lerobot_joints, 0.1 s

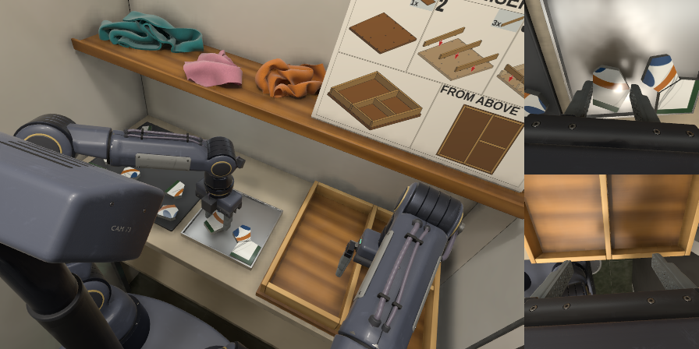R joints 1 -14 -2 86 -21 105 -9, 279 -362 173, 0 0 -100, 0 -100 0, 110. L joints -20 22 28 96 -24 81 44, 355 16 42, 0 0 -100, -19 -98 0, 51. Torso joints 305. Base. Camera -87 -225 717, 68 21 -70, 41 -91 12
{"right_j1.pos": 1.2, "right_j2.pos": -13.6, "right_j3.pos": -2.2, "right_j4.pos": 86.2, "right_j5.pos": -21.3, "right_j6.pos": 105.1, "right_j7.pos": -9.3, "right_grip.pos": 100, "left_j1.pos": -20.2, "left_j2.pos": 21.7, "left_j3.pos": 28.0, "left_j4.pos": 96.5, "left_j5.pos": -23.8, "left_j6.pos": 80.7, "left_j7.pos": 44.2, "left_grip.pos": 46, "t1.pos": 304.9, "forward.pos": 0.0, "left.pos": 0.0, "turn_left.pos": 0.0}

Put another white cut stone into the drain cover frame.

{"right_j1.pos": 1.2, "right_j2.pos": -13.6, "right_j3.pos": -2.2, "right_j4.pos": 86.2, "right_j5.pos": -21.3, "right_j6.pos": 105.1, "right_j7.pos": -9.3, "right_grip.pos": 100, "left_j1.pos": -24.0, "left_j2.pos": 22.4, "left_j3.pos": 26.8, "left_j4.pos": 96.4, "left_j5.pos": -23.0, "left_j6.pos": 80.6, "left_j7.pos": 56.1, "left_grip.pos": 43, "t1.pos": 304.9, "forward.pos": 0.0, "left.pos": 0.0, "turn_left.pos": 0.0}
